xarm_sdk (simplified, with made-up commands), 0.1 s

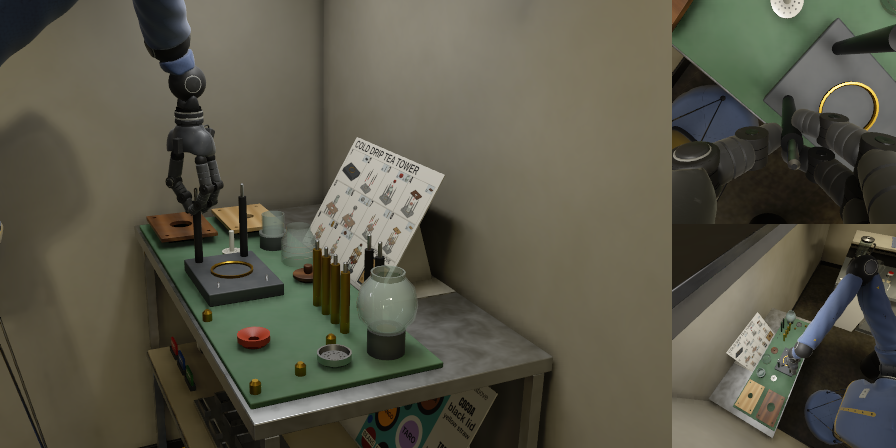R 581 15 174, 0 0 -100, 75 -66 0, 1, tips 0 -11 177, 15 16 178, -15 9 176. Base. Camera 482 -1605 643, 24 92 -31, 97 -25 1
arm.set_servo_cartesian([580.9, 15.0, 173.7, -179.8, -0.2, 48.5])
arm.set_gripper_position(7)
arm.move_thumb(0.0, -11.3, 176.5)
arm.move_index(15.2, 15.8, 178.0)
arm.move_middle(-15.2, 8.8, 175.9)
base.move(0.0, 0.0, 0.0)

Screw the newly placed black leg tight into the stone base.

arm.set_servo_cartesian([582.2, 14.0, 173.5, -179.7, -0.2, 36.5])
arm.set_gripper_position(0)
arm.move_thumb(0.0, 10.5, 164.6)
arm.move_index(15.2, -3.1, 170.1)
arm.move_middle(-15.2, 1.8, 172.9)
